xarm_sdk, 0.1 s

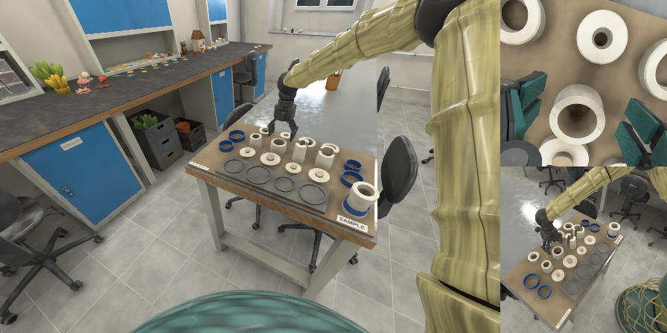R 871 -136 943, 1 0 -100, -46 -89 0, 91. Base. Camera 134 1 1401, 74 1 -67, 2 -100 0
arm.set_servo_cartesian([870.9, -135.6, 943.2, -179.8, -0.5, -27.1])
arm.set_gripper_position(690)
base.move(0.0, 0.0, 0.0)

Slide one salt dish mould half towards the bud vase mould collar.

arm.set_servo_cartesian([870.1, -135.9, 933.9, -179.8, -0.4, -27.1])
base.move(-0.1, 0.0, 0.0)
